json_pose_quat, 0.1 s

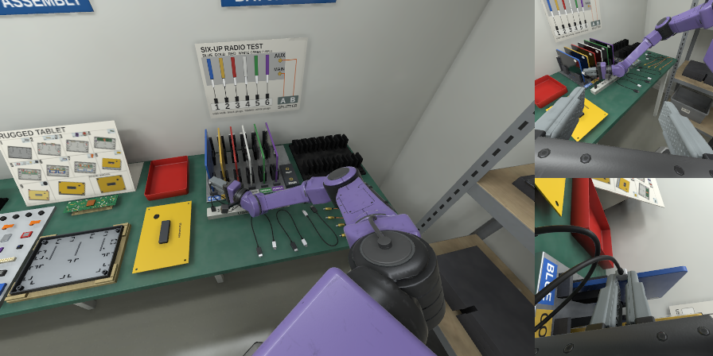R 678 -286 894, 97 25 -1, 1 1 100, 12. L 382 217 1187, 13 -95 -29, -98 -8 -18, 94. Base. Head -42 47. Camera 107 -53 1535, 51 -46 -73, -67 -74 0
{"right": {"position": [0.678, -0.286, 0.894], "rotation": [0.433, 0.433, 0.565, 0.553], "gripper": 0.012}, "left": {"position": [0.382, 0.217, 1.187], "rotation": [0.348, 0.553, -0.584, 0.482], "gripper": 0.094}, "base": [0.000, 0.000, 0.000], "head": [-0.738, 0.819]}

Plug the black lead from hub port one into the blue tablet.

{"right": {"position": [0.680, -0.286, 0.894], "rotation": [0.435, 0.436, 0.566, 0.549], "gripper": 0.023}, "left": {"position": [0.383, 0.217, 1.187], "rotation": [0.348, 0.554, -0.584, 0.481]}, "base": [0.000, 0.000, 0.001]}
